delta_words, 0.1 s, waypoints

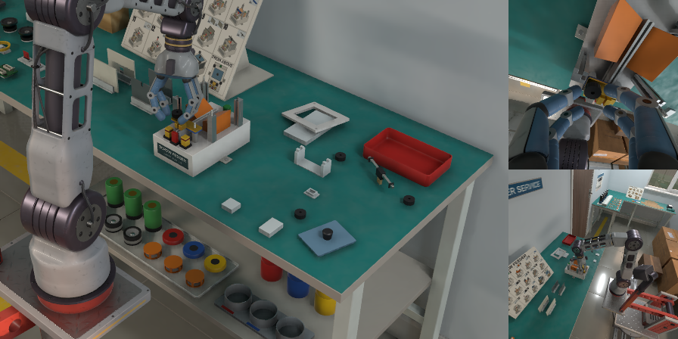R -158 981 1531, -7 97 -25, 96 0 -27, 31, tips 18 -24 146, 18 24 147, -18 23 146, -18 -23 146. Base. Camera 1100, 1 59 80, 100 -2 0

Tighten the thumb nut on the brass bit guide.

R right 2 ccw 10 close 1t500500500i500500500m500500500r500500500 B500500500
